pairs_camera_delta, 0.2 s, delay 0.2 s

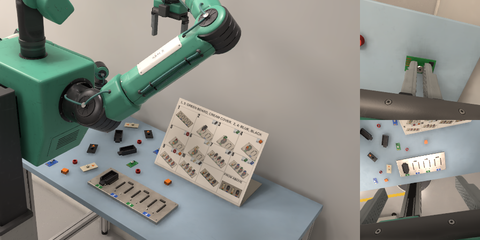R -40 -284 1533, -8 87 49, 80 35 -48, 110. L -393 -53 2223, -8 86 50, 56 -37 74, 10. Base. Camera 1126, 8 -87 -49

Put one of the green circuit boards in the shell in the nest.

R: position x=-1 y=+0 z=-1 rotation rx=+0.1 ry=+0.0 rz=+0.0 | L: position x=+23 y=+4 z=-97 rotation rx=-0.8 ry=+0.9 rz=-0.7 grip=-10 | base forward=+0 left=+0 turn_left=+0.0
